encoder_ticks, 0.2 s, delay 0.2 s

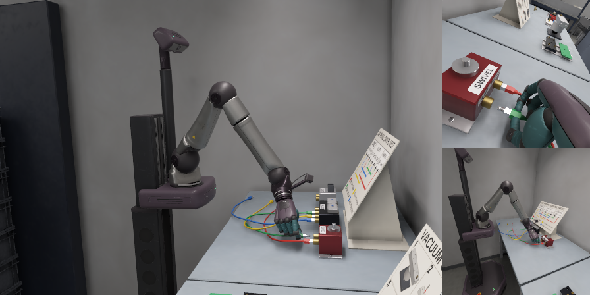R joints 34 44 19 107 84 -43 -22, 528 -259 26, 31 -6 -95, -4 -100 5, 2, tips 18 34 106, 19 58 108, 7 46 61, -10 44 55, -22 42 50. Torso joints 688. Base. Camera 602 -1560 510, -24 96 -13, 97 23 -5
2430,2548,2260,3265,3004,1555,1802,2,18,34,106,19,58,108,7,46,61,-10,44,55,-22,42,50,688,0,0,2048

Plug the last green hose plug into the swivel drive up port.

2425,2558,2263,3244,3035,1539,1781,0,19,44,100,21,48,103,7,46,62,-11,43,56,-21,42,51,688,0,0,2048
